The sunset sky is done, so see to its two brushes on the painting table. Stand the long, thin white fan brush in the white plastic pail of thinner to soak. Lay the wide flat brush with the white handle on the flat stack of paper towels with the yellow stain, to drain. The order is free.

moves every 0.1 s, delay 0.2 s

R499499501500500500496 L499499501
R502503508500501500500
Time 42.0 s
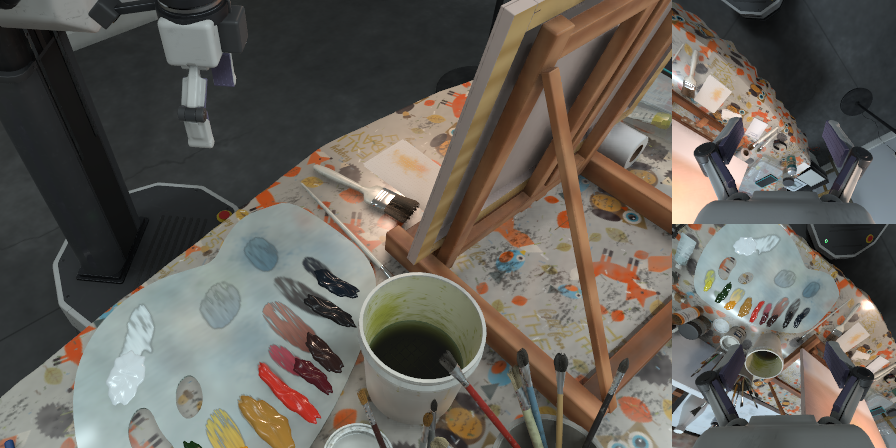C550 R462608382500600500510500599096e386530381 L509608557500600500510500599096e439518565

R508510518500503500491
R514518530500505500500 L499500502
R519525538500506500495
R521529541500506499500
R521531542500507499494
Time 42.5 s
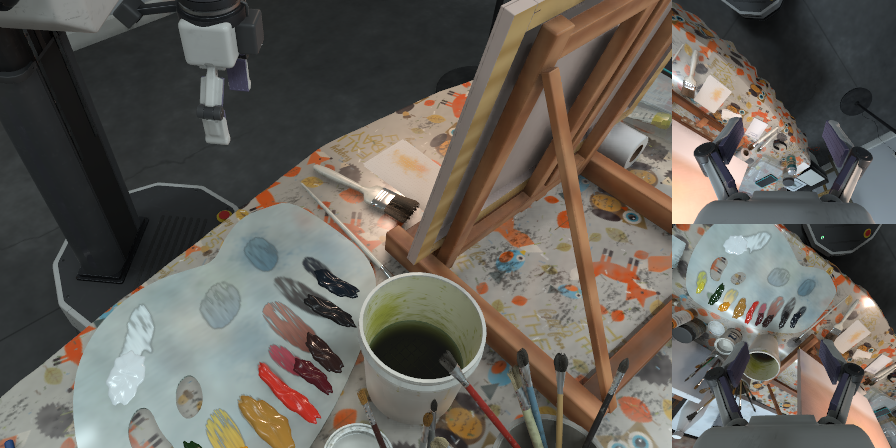C550 R467615392499600500516500599081e397525390 L509608557500600500510500599096e439518565

R520531541501507499500
R519533540501507499495
R520535540501507498500
R520535539501507498494
R521535539501507499500
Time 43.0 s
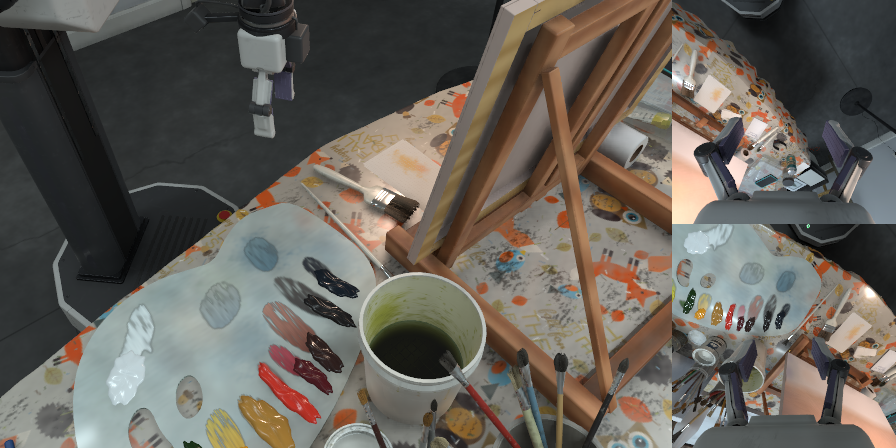C550 R476630410498600499526501597070e416522407 L509608557500600500510500599096e439518565

R521536538501507499496
R520537538501507499500
R519538537501507498500
R518539536501507498500
R517540535501507499500
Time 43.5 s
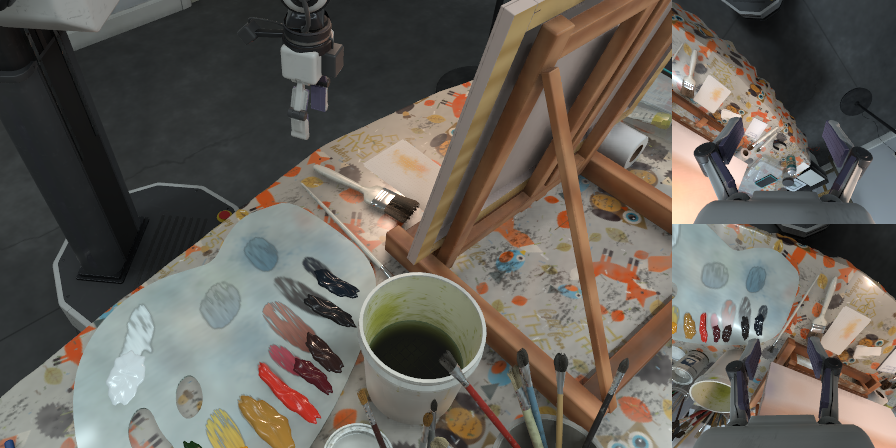C550 R488650431499600499539502592060e442531436 L509608557500600500510500599096e439518565

R517540534502507499500
R518541533502507499500
R517542531501507498500
R516544529501507499500
R512541525501505499500
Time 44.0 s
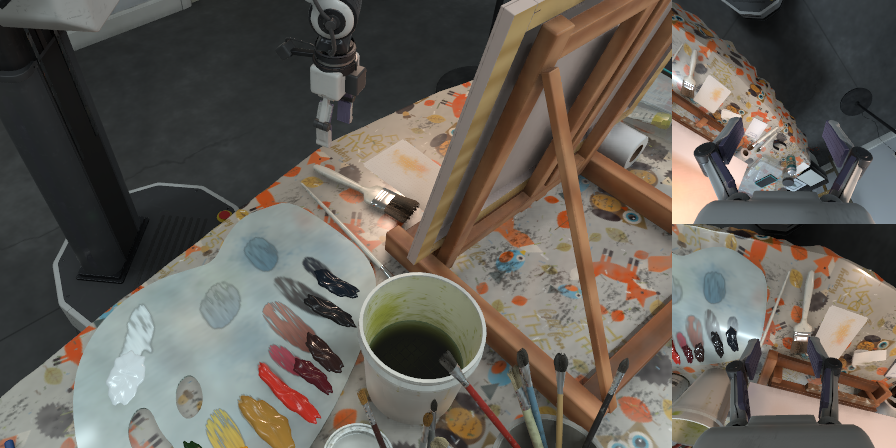C550 R496668446499600499549501587060e453545450 L509608557500600500510500599096e439518565

R510538520
R506531513
R503526508
R501516504
hold
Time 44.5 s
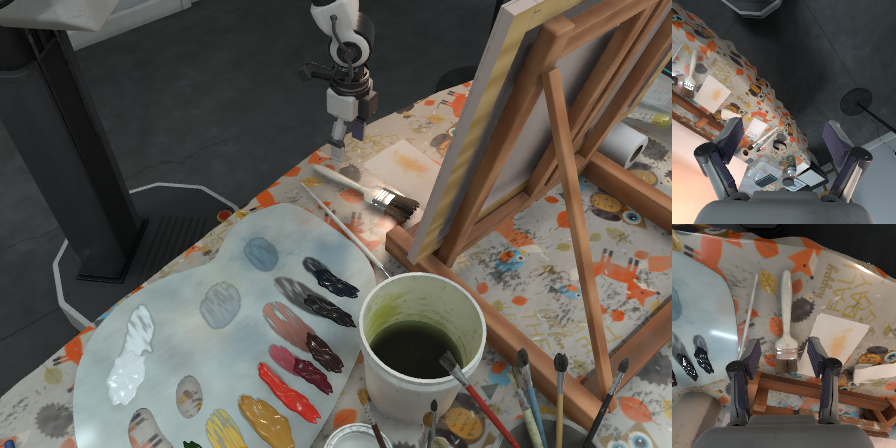C550 R501687456499600500554501584060e461563459 L509608558500600500510500599096e439518565

hold
R499499500
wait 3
R499499499
R498498499
hold
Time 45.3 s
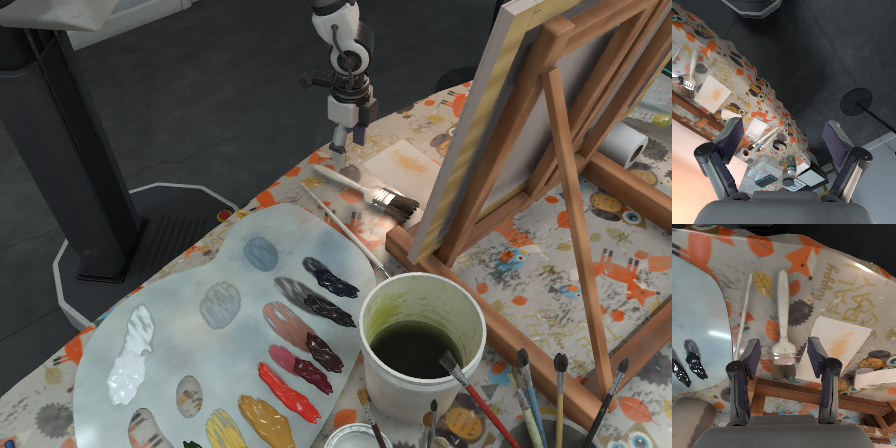C550 R501690457500600500554500584060e463567459 L509608558500600500510500599096e439518565

hold
hold
R501510499500501500488
R504521497500501500476
R505529496
R504529496
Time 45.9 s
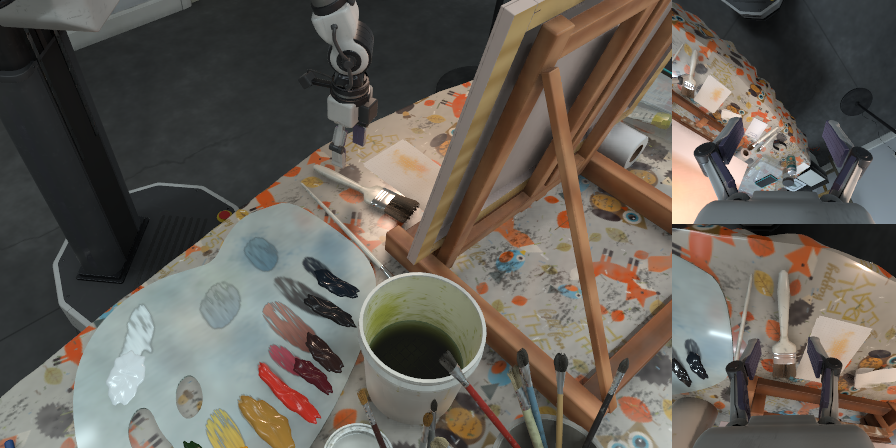C550 R502691457500600500554500584060e463568459 L509608558500600500510500599096e439518565

R502527498
R500522499
R499518500
R499514500
R499511500
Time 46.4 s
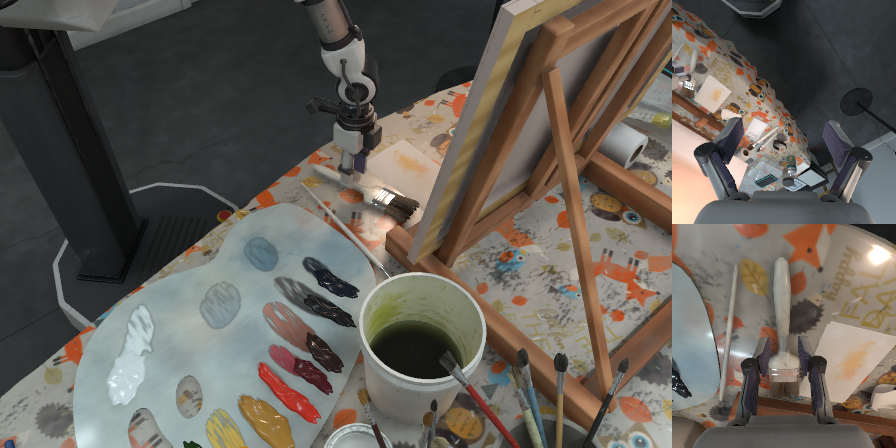C550 R504705455499600500554500584036e466581456 L509608557500600500510500599096e439518565

R499507500
hold
hold
hold
R499499500500500500464
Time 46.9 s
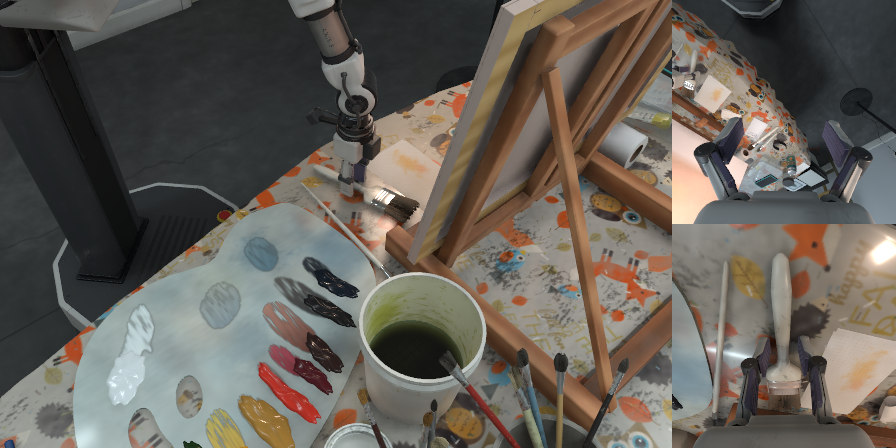C550 R504710456500600500554500584036e467586455 L509608557500600500510500599096e439518565

hold
hold
hold
hold
hold
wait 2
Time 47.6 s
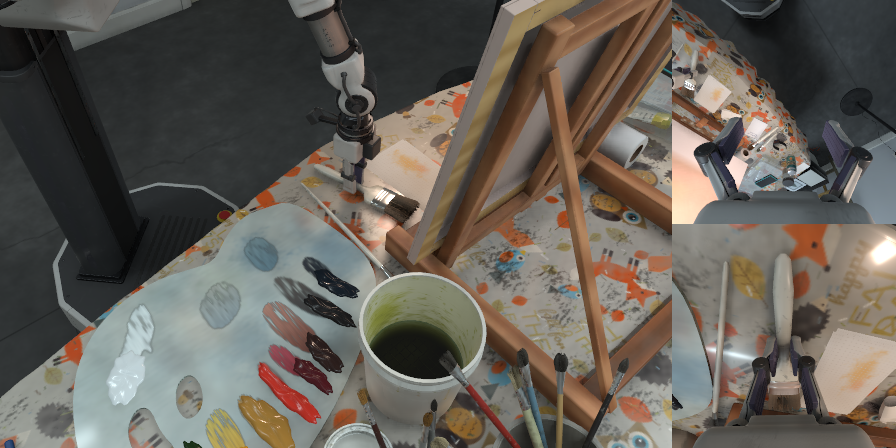C550 R504710456500600500554500584015e467586455 L509608558500600500510500599096e439518565

R499495500
R499486500
R499479500
R499476499
R498481499
R499489499
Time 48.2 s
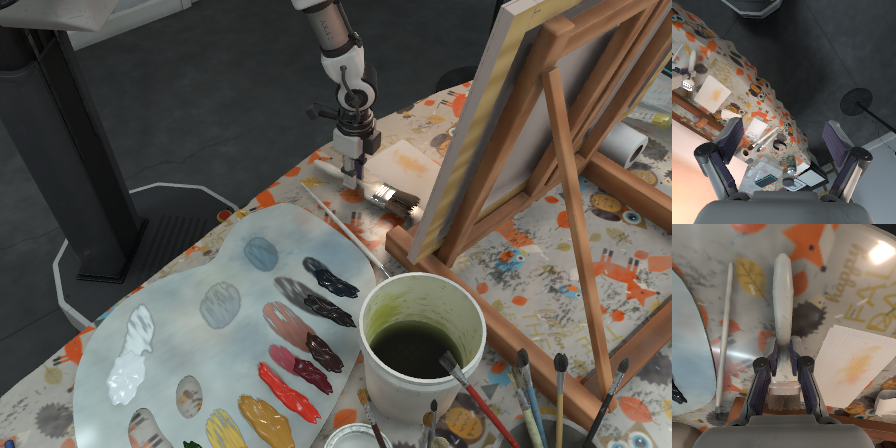C550 R504705456500600500554500584015e466580456 L509608557500600500510500599096e439518565

hold
hold
R499499500
R500498502500501499500
R508497509500505499500
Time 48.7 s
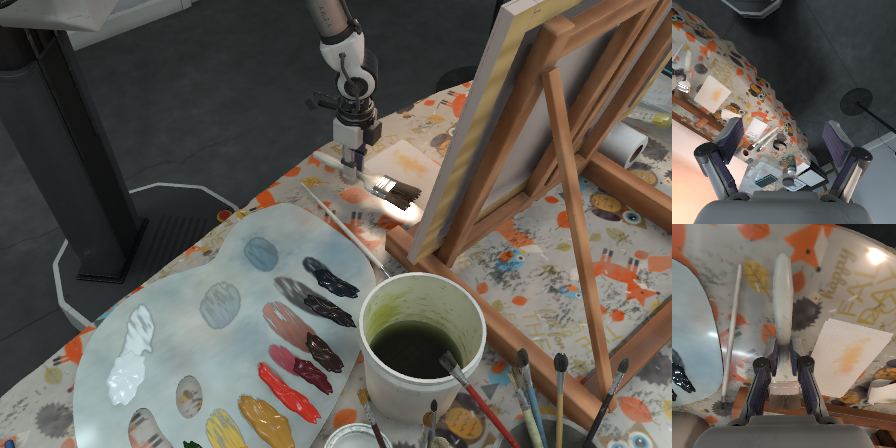C550 R504701455499600500554500584015e466578456 L509608557500600500510500599096e439518565

R517496518500509499500
R526495527500512500500
R531496533500514500500
R530501531501514499500
R526506528501512499500
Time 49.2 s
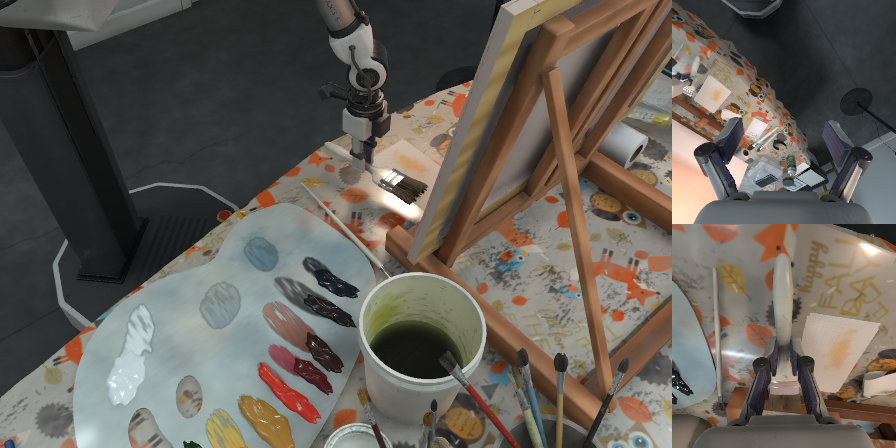C550 R512700463499600500565501576015e466582462 L509608557500600500510500599096e439518565

R520511522501508499500
R515514516
R510516510
R506515505
R502512502
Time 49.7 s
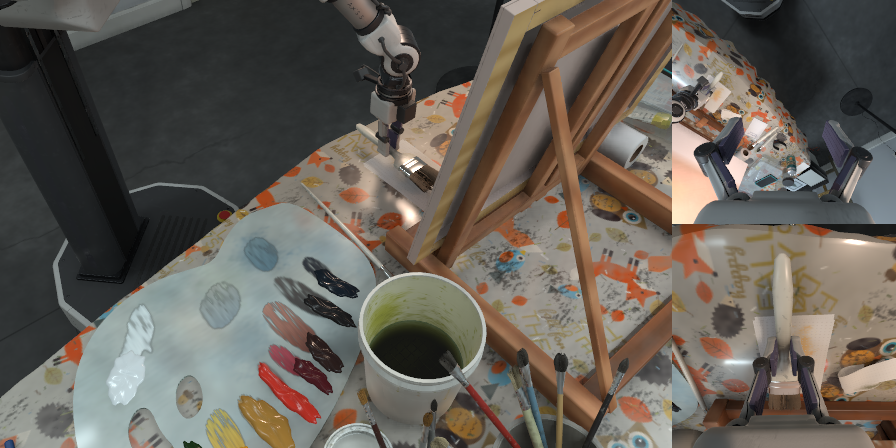C550 R522704475499600500575501566015e466595465 L509608558500600500510500599096e439517565

R500508500
hold
R499501499500500499527
R498499499
hold
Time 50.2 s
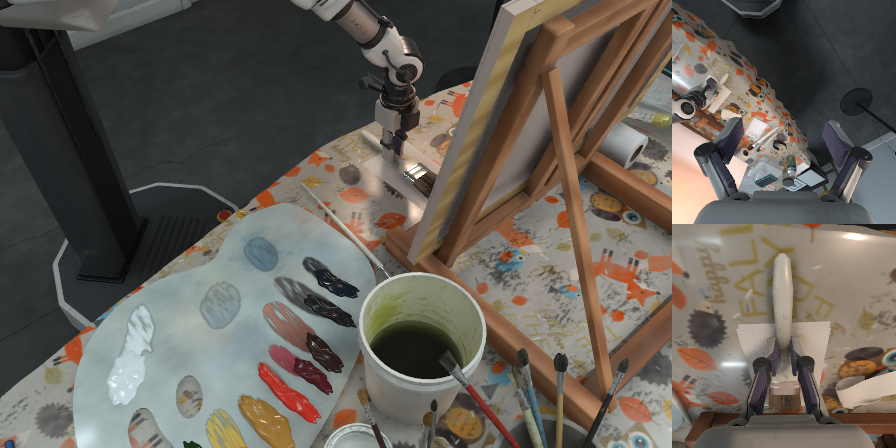C550 R524710476500600501575500566015e466603465 L509608558500600500510500599096e439517565

hold
R499499500
hold
hold
hold
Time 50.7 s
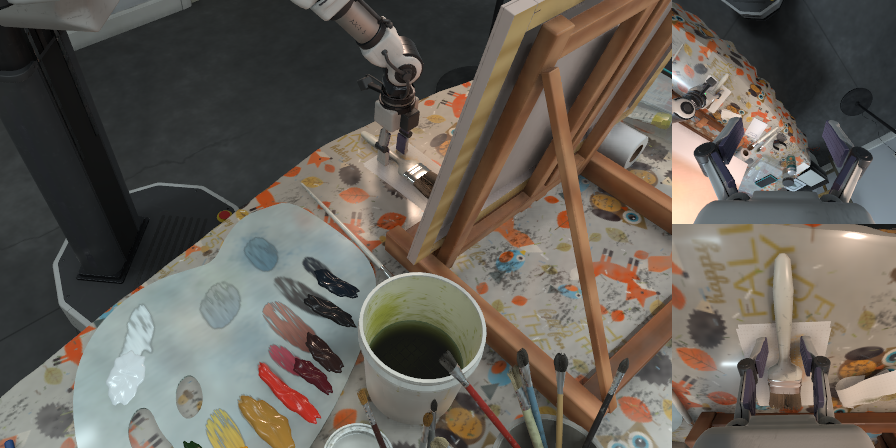C550 R524710476500600500575499566042e466602465 L509608558500600500510500599096e439518565

R496487498
R492474495
R483464489500501500500
R473463483500502501500
R465467477500502501500
R460473473500503501500
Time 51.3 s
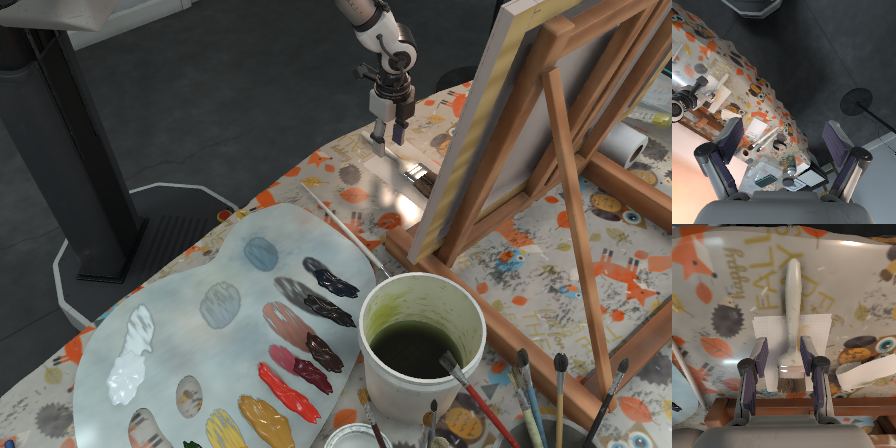C550 R519698473501600500576499565042e465585466 L509608558500600500510500599096e439517565

R457480470500503501500
R456485469500503501500
R456490470500503501500
R458494471500503501500
R463499475
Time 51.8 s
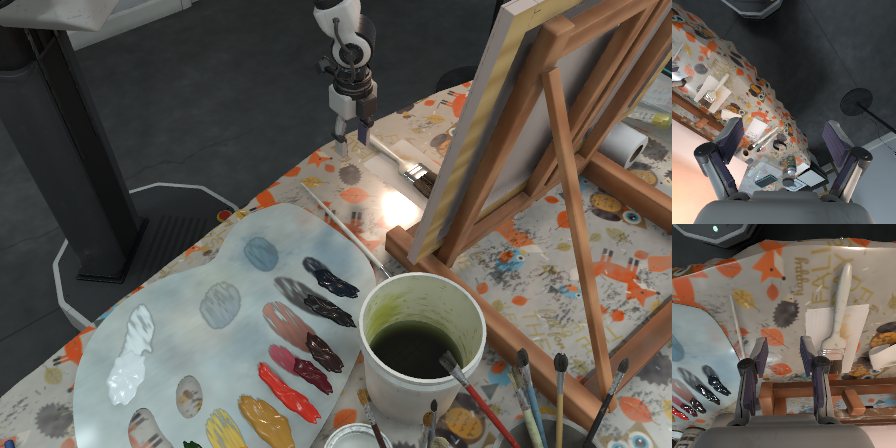C550 R501689460501600501579499562042e462567463 L509608558500600500510500599096e439518565

R468503479499502501500
R475507485
R482509490
R490507495500500501500
hold
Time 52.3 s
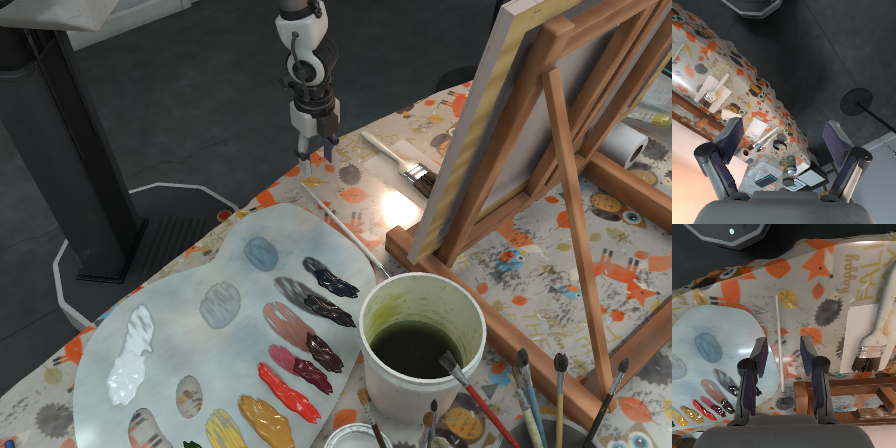C550 R485691449501600500581499559042e461561453 L509608557500600500510500599096e439518565

hold
R498499501
hold
R500504498500500500490
R505512492
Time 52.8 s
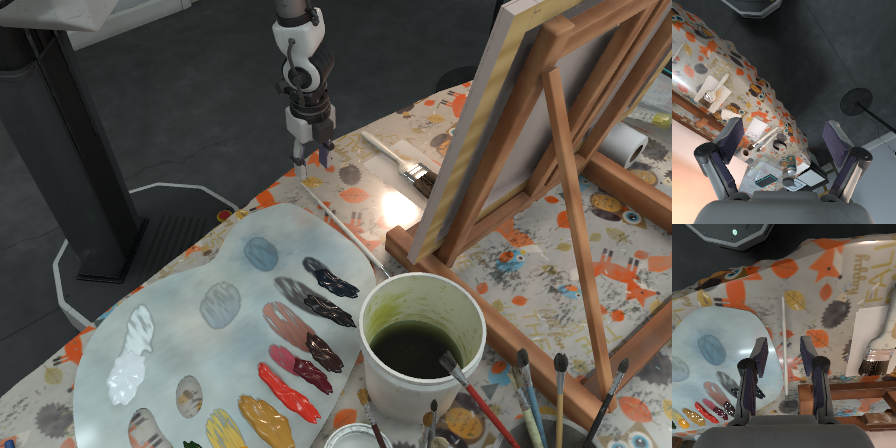C550 R485692448500600500581500559042e462562452 L509608557500600500510500599096e439518565

R507521488500500500482
R507526488
R504527492500501499500
R502524495
R501520498
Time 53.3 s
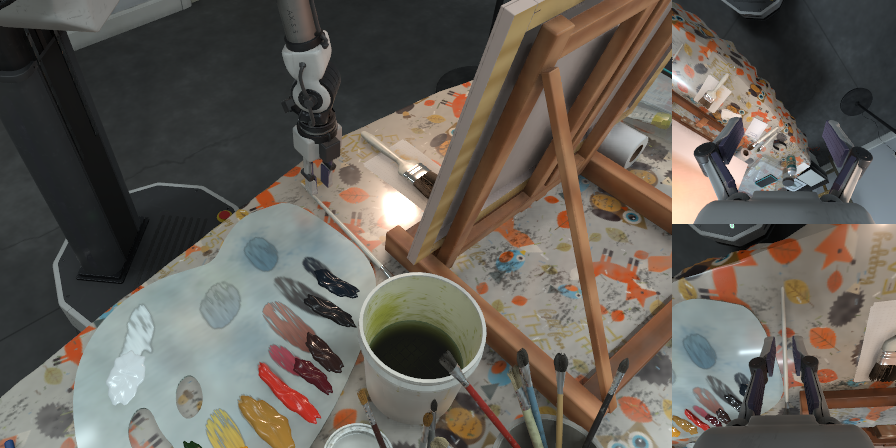C550 R488701444499600501581500559022e464569447 L509608557500600500510500599096e439518565

R500516499
R499512500
R498509500
R499505500
hold
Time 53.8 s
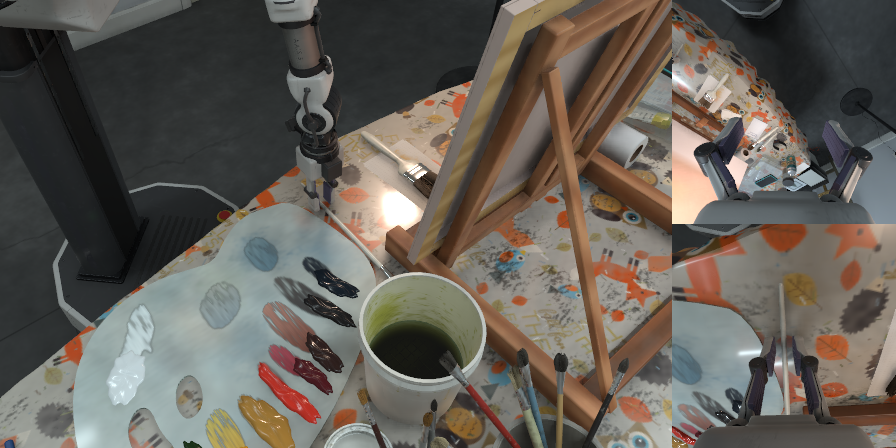C550 R488710443500600500581500559022e466579445 L509608557500600500510500599096e439518565

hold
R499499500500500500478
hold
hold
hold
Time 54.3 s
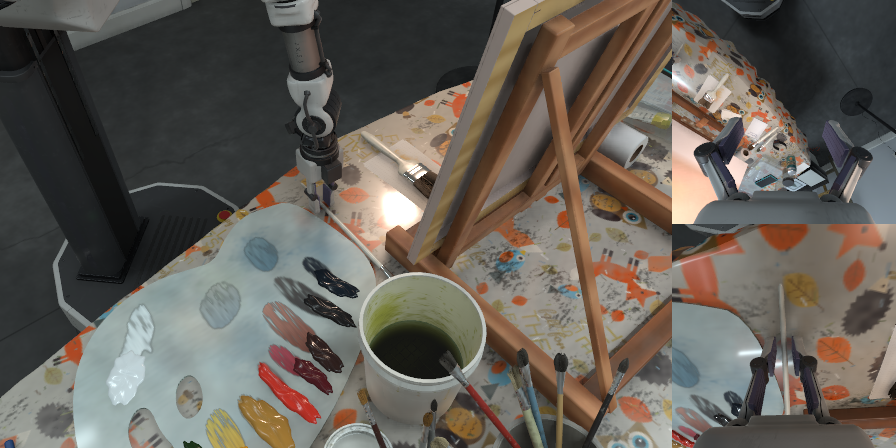C550 R488711443500600500581500559006e467580445 L509608557500600500510500599096e439518565

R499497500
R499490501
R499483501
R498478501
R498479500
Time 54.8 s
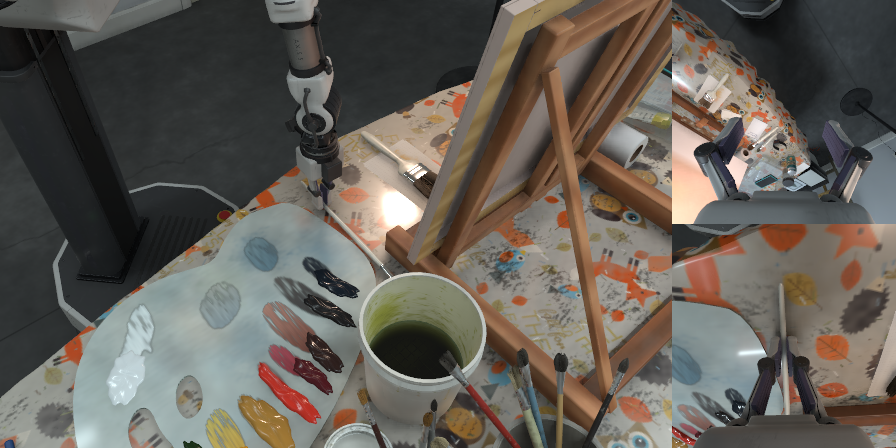C550 R488708443500600500581499559006e466577445 L509608557500600500510500599096e439518565

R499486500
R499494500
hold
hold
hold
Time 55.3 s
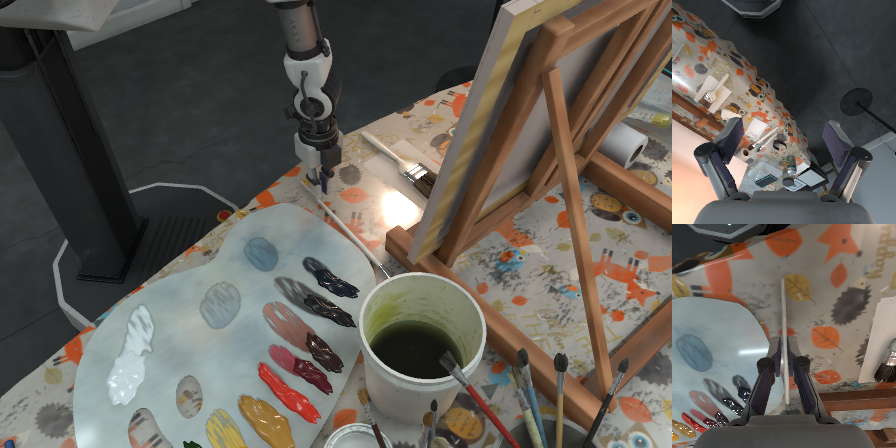C550 R488702443500600500581500558007e465572446 L509608557500600500510500599096e439518565

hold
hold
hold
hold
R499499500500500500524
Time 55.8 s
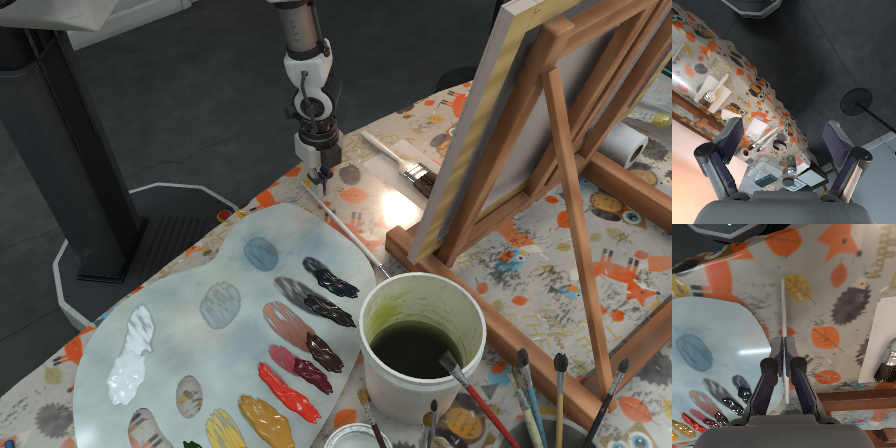C550 R488702443500600500581500559000e465572446 L509608557500600500510500599096e439518565

hold
hold
hold
hold
hold
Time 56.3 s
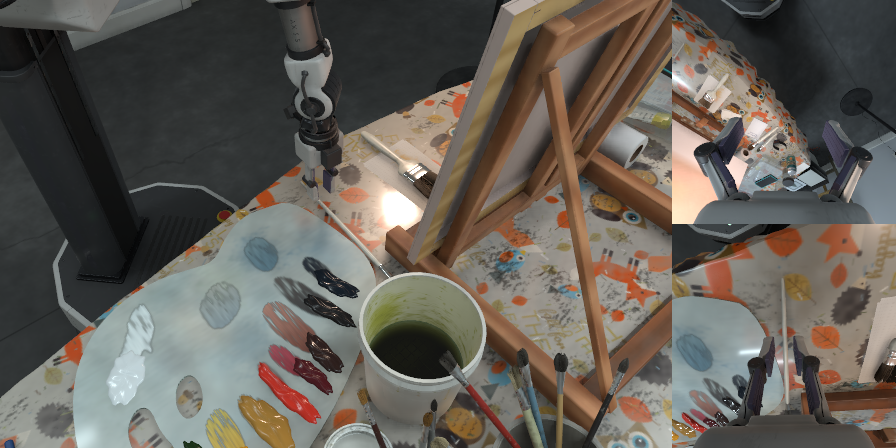C550 R488702443500600500581500559024e465572446 L509608557500600500510500599096e439518565

R499503501
R500511501
R500517501500501500500
R500518500
R500514500
R499510500
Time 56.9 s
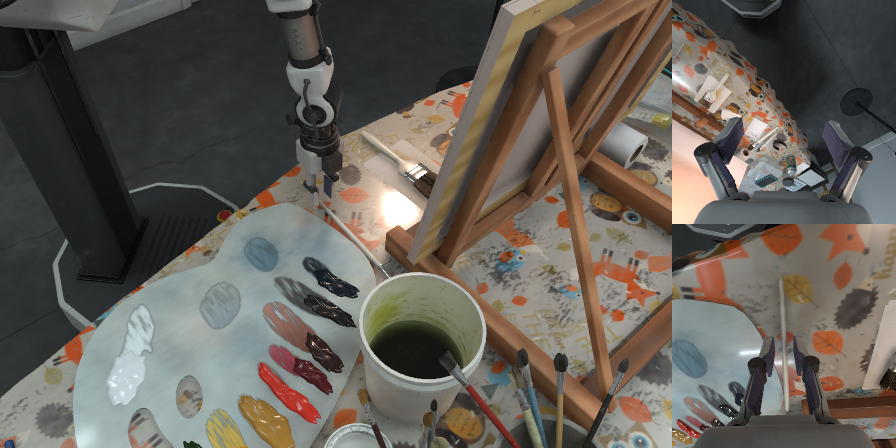C550 R489707443500600500582500558024e466577446 L509608557500600500510500599096e439518565

R499506500
hold
hold
R499499500500500500490
R499499500500500500476
